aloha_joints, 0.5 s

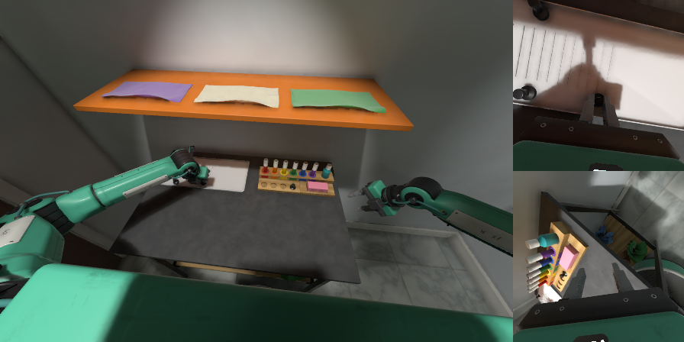R joints 42 76 -63 117 -106 48 85, 513 -342 95, 35 35 -87, -62 -61 -50, 50. L joints 45 53 -63 102 -132 71 48, 606 313 29, 34 0 -94, 0 -100 0, 16. Torso joints 661. Base. Head 6 49. Camera 132 7 669, 66 7 -75, 10 -100 0
[0.791, 0.923, -1.105, 1.789, -2.301, 1.241, 0.831, 0.14, 0.732, 1.330, -1.094, 2.051, -1.848, 0.834, 1.477, 0.46, 0.661, 0.000, 0.000, 0.000, 0.100, 0.849]

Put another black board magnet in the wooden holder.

[0.829, 0.924, -1.087, 1.833, -2.271, 1.311, 0.844, 0.11, 0.732, 1.330, -1.094, 2.050, -1.847, 0.834, 1.477, 0.46, 0.661, 0.000, 0.000, 0.000, 0.099, 0.849]
